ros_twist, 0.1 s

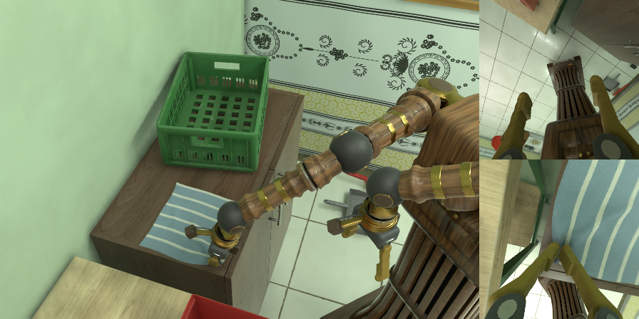R 657 -236 17, 19 -18 -97, -70 -72 0, 2. L 413 14 232, 0 0 -100, 0 -100 0, 100. Camera 860 368 1048, -29 -63 -72, -90 43 -1

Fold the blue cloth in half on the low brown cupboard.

right_twist: {linear: {x: -0.030, y: -0.033, z: 0.081}, angular: {x: 0.12, y: 0.04, z: 0.00}}
right_gripper: {position: 0.005}
left_twist: {linear: {x: 0.000, y: 0.000, z: 0.000}, angular: {x: 0.00, y: 0.00, z: 0.00}}
left_gripper: {position: 0.100}
